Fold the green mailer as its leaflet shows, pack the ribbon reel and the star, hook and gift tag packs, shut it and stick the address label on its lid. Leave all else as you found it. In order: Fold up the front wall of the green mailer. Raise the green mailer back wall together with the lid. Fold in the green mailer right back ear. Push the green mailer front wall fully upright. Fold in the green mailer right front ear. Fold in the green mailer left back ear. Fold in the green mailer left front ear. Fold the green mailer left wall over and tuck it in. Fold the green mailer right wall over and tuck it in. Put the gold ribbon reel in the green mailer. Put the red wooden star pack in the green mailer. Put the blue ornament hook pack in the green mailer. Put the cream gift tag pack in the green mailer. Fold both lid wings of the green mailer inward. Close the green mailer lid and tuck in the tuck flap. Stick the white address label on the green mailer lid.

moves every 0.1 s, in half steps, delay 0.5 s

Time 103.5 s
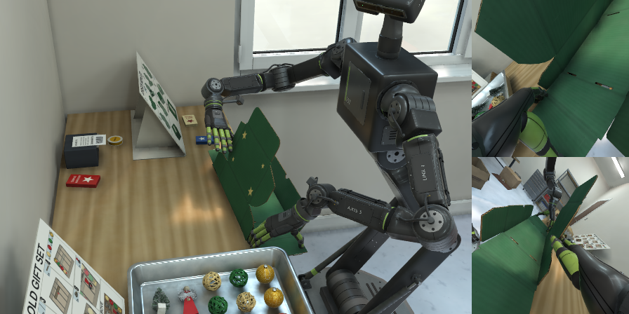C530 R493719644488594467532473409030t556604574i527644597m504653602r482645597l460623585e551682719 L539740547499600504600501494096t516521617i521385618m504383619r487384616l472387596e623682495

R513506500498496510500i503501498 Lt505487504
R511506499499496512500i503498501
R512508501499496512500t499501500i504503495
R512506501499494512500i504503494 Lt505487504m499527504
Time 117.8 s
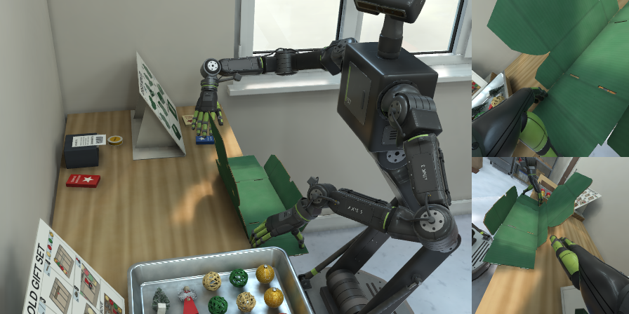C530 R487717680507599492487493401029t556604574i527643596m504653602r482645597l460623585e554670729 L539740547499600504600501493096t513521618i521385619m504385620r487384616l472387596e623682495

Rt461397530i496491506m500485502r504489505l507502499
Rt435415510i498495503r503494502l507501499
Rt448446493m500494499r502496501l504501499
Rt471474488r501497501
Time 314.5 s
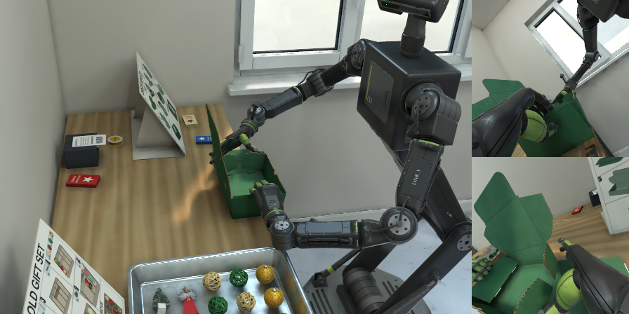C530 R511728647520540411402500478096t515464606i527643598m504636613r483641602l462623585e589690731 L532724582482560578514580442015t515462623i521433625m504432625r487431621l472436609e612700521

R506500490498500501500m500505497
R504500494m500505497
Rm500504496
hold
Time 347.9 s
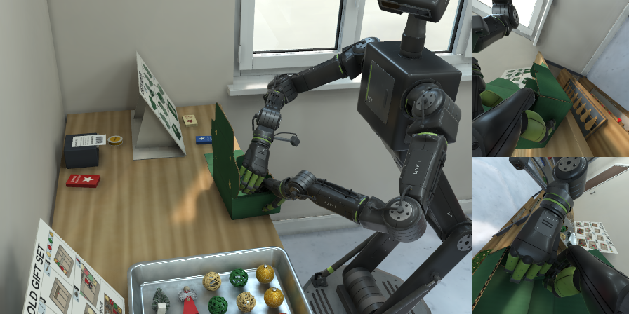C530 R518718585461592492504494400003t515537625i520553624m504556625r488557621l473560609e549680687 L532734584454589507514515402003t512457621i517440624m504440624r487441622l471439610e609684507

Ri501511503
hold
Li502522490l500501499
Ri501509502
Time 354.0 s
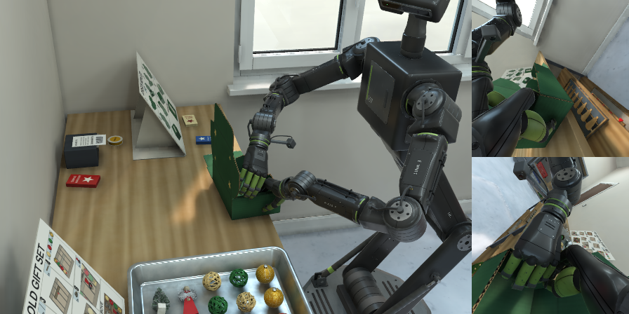C530 R519720582465591478513481403005t515537625i521557626m504556626r488557621l473560609e550682689 L531734584453588507514515402003t514458621i523440624m503440624r487441622l472439609e609685507

R496502504474506497500i500502500
R496502504473506496500
R496504504473508496500
R496504504474508497500i500501501
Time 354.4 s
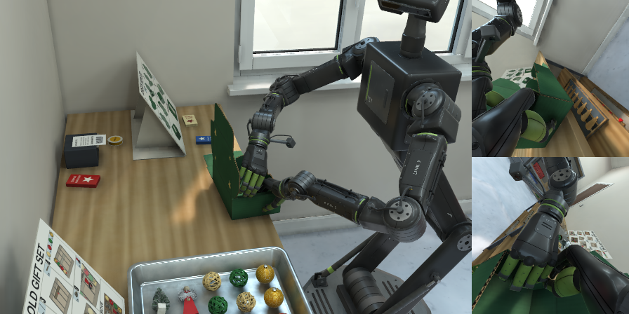C530 R519719582466590474511476403004t515537625i521554625m504557626r488557621l473560609e551683690 L531734584454588507514515402003t514458621i523440624m503440624r487441622l472439609e609684507

R497504504476508501500
R499504503479508502500
R501502502485506501500
hold
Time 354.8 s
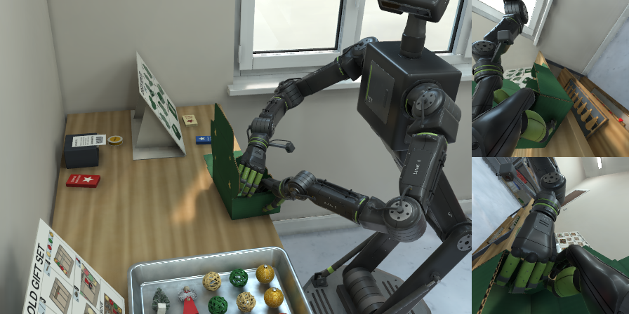C530 R518719582467585459505458410004t515537625i521556625m504557625r488557621l473560609e556688695 L531734584454588507514515402003t514458621i523440624m503440624r487441622l472439609e609684507

R500500500497500499500
Ri500499499
Li497521491m501509496l502502500
hold
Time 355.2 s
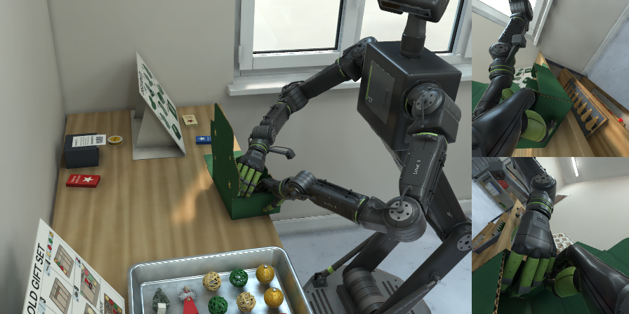C530 R517720583464576446499442418005t515537625i521557626m504557625r488557621l473560609e561692698 L531734584454588507514515402003t514458621i523440624m503440624r487441622l472439609e609684507

R503502501
R503504501
R501506502t500500499
R501508502i500499500
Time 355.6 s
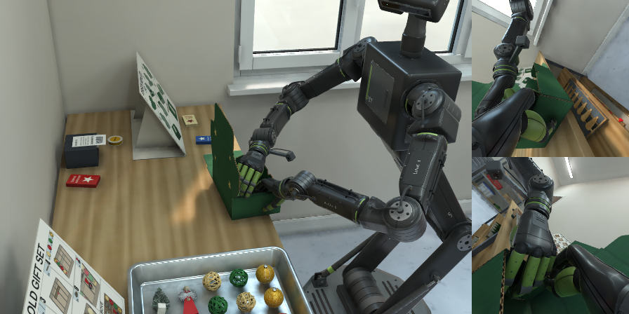C530 R516720583464574444498439420005t515537625i521557626m504557625r488557621l473560609e561692698 L531734584454588507514515402003t514458621i523440624m503440624r487441622l472439609e609684507

R501508502
R501510502
R501514502t501504499i500497499m500498499r500495500l500494500
R502516504t501510497i499494498m500496499
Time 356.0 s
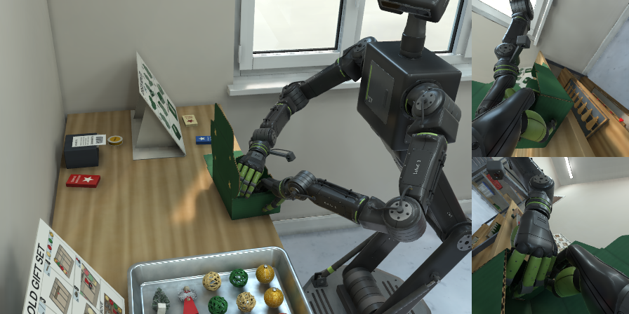C530 R517721583464574444499439421005t515537625i521557625m504557625r488557621l473560609e561692698 L531734584453588507514515402003t515458621i527440624m504440623r487441622l474440610e609684507

R500518504t502517494i499490496m500494497
R500520504t502517493i499488495m501492497l500499500
R500522504t503515494 Lt505472485i493521490l500501499
R499524503m501490497
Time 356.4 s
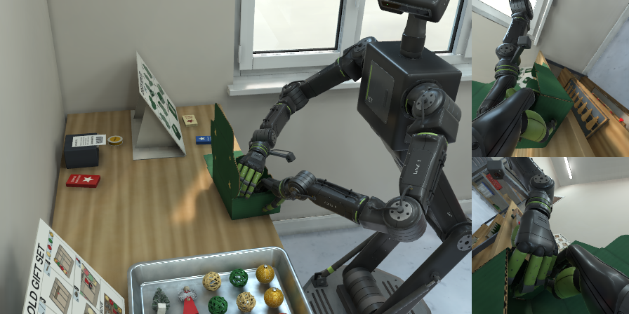C530 R517721583464574443499439421006t515537624i521558626m504558625r488557621l473560609e560692699 L531734584453588507514515402003t515458621i527440624m504440623r487441622l474440610e609684507

Rt503514494i499486495m500489496
Rt503516493i499487495m500491497
Ri499488496
Rt504514494
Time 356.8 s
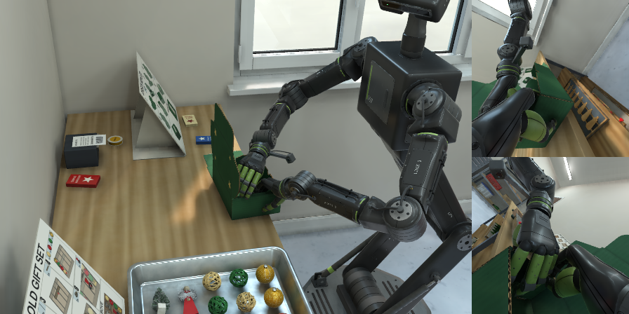C530 R517721583463573443499438421003t514541623i521558625m503560625r488552621l473554609e560691699 L531734584453588507514515402003t515458621i527440624m504440623r487441622l474440610e609685507

Li504522490r501505498l500502500
Rt504512495m501491497
Ri500488496
Rt503511496 Lt508472486l499501500
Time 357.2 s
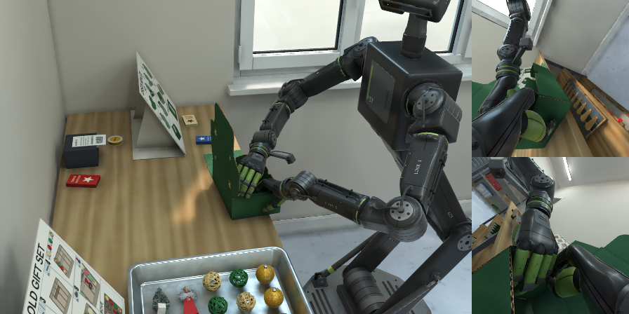C530 R517722583463573442500438422002t514542622i520558626m503561626r488552621l473554609e559690699 L532735584454588507514515402003t512458621i516440624m503440624r487441622l473439609e609685507

Rt504515494i500486495m501490497
R498524505t505527486i499479491m501486495
R498526505t507533480i498476488m501485493
R498528505i497475488m501484493 Ll500499500
R500530504i496477488
R500532504t507530481
R500534504 Li503523489l501501500
R498536505
R498536505 Li501522490l501502499
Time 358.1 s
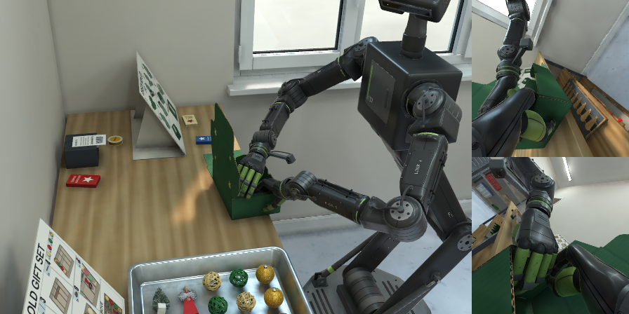C530 R517722583463572442500437422000t513545621i524558626m504561626r488552621l473554609e559689699 L532735584454588507514515402003t512458621i516440624m503440624r487441622l471440609e609684507

Lt506472485i496519492
R498536505
hold
hold
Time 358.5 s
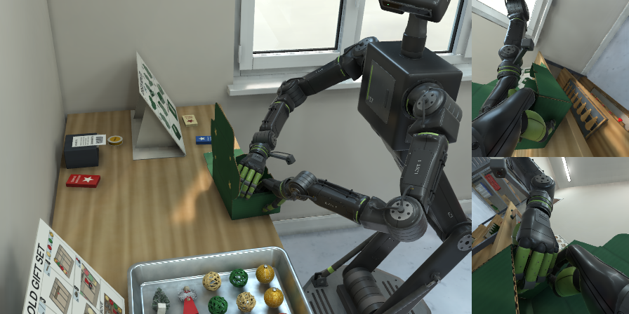C530 R517722583462572442500437422000t513547620i522559626m505562626r488552621l473554609e558689699 L532734584453588507514515402003t512458621i517440624m503440624r487441622l471439609e609684507

Li496520491r501506497l502502500
Rt509523485
Lt506475487i497519492m501508496l502501500
Lt505482492i498515494m501506497r500505498l501501500
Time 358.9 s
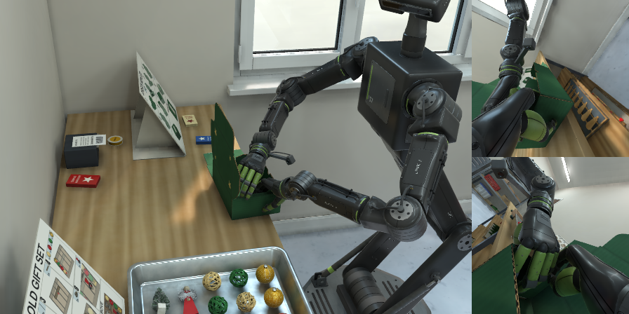C530 R516722583462571441500436423000t513549620i522560626m505563626r488552621l473554609e557687699 L531734584453588507514515402003t515458622i525440625m504440624r487441622l472440609e609685507

Lt505488496i499512496m501505498r500503498
Lt504492497i499510496m501503498r500503499
Lt504494499i499509497m501503499r501502499l500501500
L502514499t504495499i499508497m500502499l500499500
